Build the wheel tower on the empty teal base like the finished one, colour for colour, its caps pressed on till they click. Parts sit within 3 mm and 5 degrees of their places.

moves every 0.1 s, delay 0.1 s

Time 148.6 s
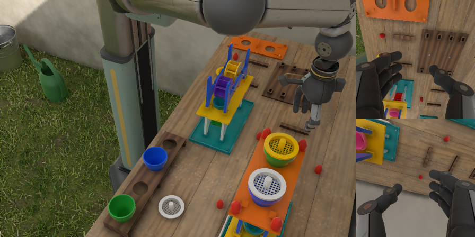C546 R584669413500600500509500600049t500466645i523533647m500533647r477533647e522571383 L594677545495600502591505460049t500534645i523467647m500467647r477467647e585580612

L492531544e466536535
L492531545e463527530
L492531545
L492531542e467513521
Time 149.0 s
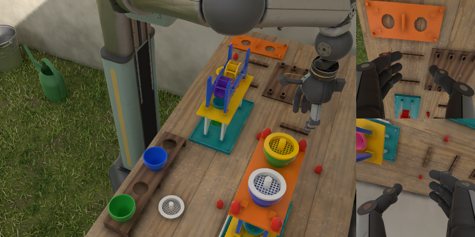C546 R584669413500600500509500600049t500466645i523533647m500533647r477533647e522571383 L590693567495600501591506459049t500534645i523467647m500467647r477467647e569594628

Re502500502 L492532540501500500500e474504514
L494533534e485500508
L496532526
L497529515
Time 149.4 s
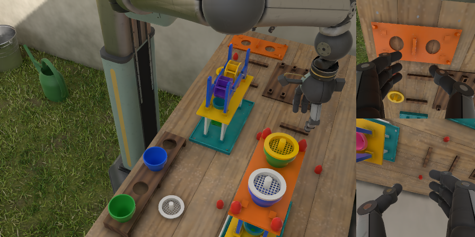C546 R583669413500600500509500600049t500466645i523533647m500533647r477533647e522571383 L587708584495600502591506459049t500534645i523467647m500467647r477467647e557598634

L497523505
L498513500
hold
hold
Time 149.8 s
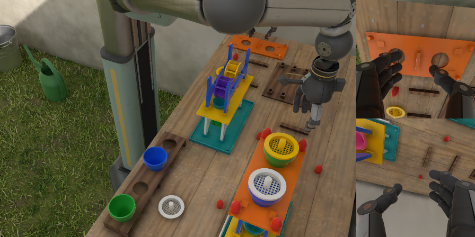C546 R584669413500600500509500600049t500466645i523533647m500533647r477533647e522571383 L587718588495600502591506459049t500534645i523467647m500467647r477467647e559598633

hold
hold
hold
L498499498
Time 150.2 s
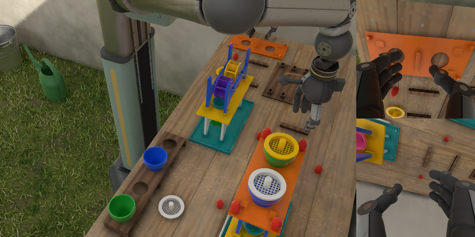C546 R583669413500600500509500600049t500466645i523533647m500533647r477533647e522571383 L587718588495600502591505459049t500534645i523467647m500467647r477467647e559598633

hold
hold
hold
L499502498t500497500i500504500m500503500r500504500
L500505497499499500500t500493500i500507500m500507500r500507500
